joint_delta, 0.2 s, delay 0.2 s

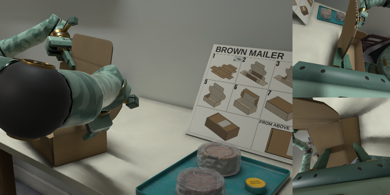R joints 85 55 -91 109 134 -49 38, 467 -98 894, -2 80 -60, 10 -60 -80, 70. L joints 56 44 -31 97 136 -92 -15, 530 160 984, 5 -87 -50, -98 -14 15, 3. Torso joints 256. Base. Camera 220 -890 1196, 46 84 -28, 88 -47 0

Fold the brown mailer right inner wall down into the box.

R526451474491465488557500 L500501500503496503502497 B500500500
